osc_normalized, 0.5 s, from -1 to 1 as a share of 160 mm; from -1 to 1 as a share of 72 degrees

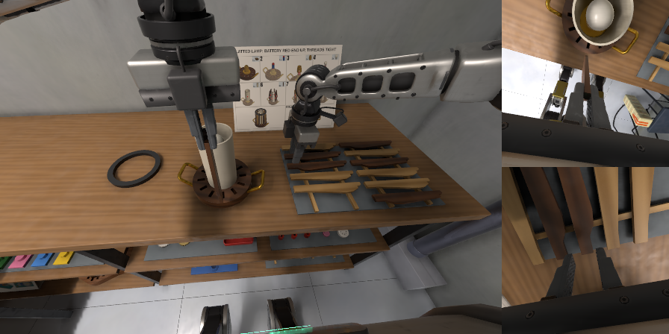R 478 -172 71, 0 0 -100, -100 2 0, 31. L 339 45 254, 0 0 -100, 5 -100 0, 7. Base. Head -5 48. Camera 119 -7 428, 67 -6 -74, -9 -100 0

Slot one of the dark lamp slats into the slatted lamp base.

[0.000, 0.000, 0.000, 0.000, 0.000, 0.000, 0.44, 0.097, 0.007, -0.042, 0.000, 0.000, 0.000, 1.00, 0.000, 0.000, 0.000, 0.000, 0.000]
